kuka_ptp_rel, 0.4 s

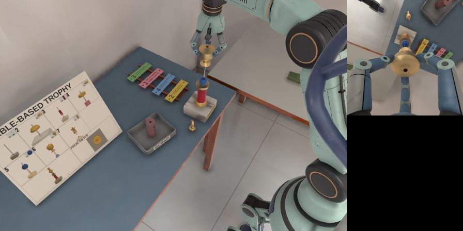R joints 21 19 70 4 82 -17, 492 -175 346, 0 0 -100, 100 -6 0, 52, tips 0 -33 146, 30 17 146, -30 17 146. Torso joints 230. Base. Camera 131 526 976, 36 -49 -79, -81 -59 0

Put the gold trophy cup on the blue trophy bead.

PTP_REL {A1 -0.22, A2 0.45, A3 4.94, A4 0.03, A5 -5.39, A6 -0.12}
GRIP(37.2)
